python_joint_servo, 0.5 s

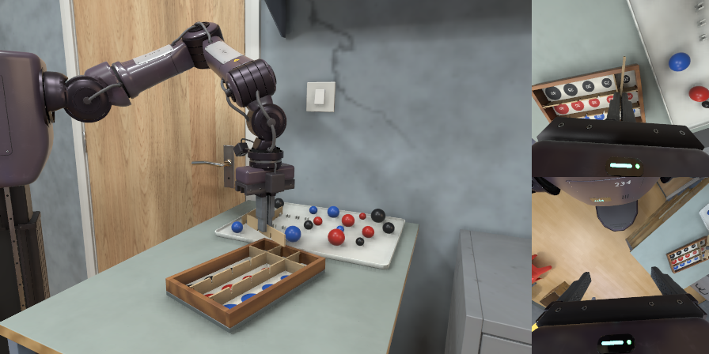R joints 158 11 -119 83 80 115 -42, 307 16 470, 0 0 -100, 0 100 0, 110. L joints -5 117 -14 100 -67 23 109, 377 530 87, 0 0 -100, -11 99 0, 2. Torso joints 736. Base. Camera 1013 222 336, -88 43 -21, 44 90 1
right.servo_j([2.754, 0.191, -2.072, 1.457, 1.395, 2.007, -0.740])
right.gripper.move(0.110)
left.servo_j([-0.079, 2.034, -0.245, 1.748, -1.164, 0.395, 1.903])
left.gripper.move(0.002)
torso.move(0.736)
base.move(0.000, 0.000, 0.000)

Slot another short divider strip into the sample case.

right.servo_j([2.754, 0.191, -2.068, 1.456, 1.386, 2.007, -0.745])
left.servo_j([-0.385, 2.034, 0.073, 1.715, -1.125, 0.346, 2.286])
left.gripper.move(0.000)
torso.move(0.735)
